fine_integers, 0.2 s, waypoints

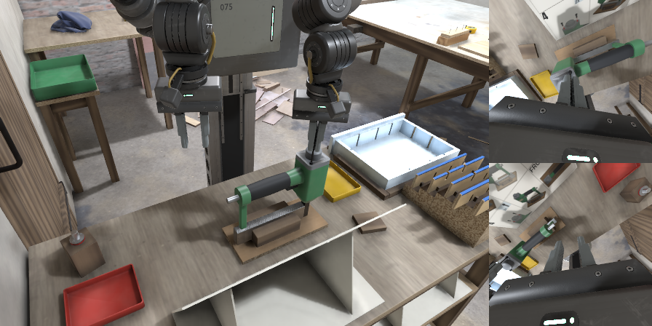R 558 -247 327, 0 0 -100, -25 -97 0, 28. L 565 13 267, 1 0 -100, -44 -90 0, 3. Base. Camera 1093 -322 687, -75 25 -61, 31 95 1
55799,-24724,32718,-31112,4016,38,2814,56524,1298,26702,30600,-7036,106,348,0,0,0

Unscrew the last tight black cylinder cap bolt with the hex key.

55733,-24668,32812,-31148,4015,24,2814,56467,1313,27240,30243,-8470,12,0,1,0,2
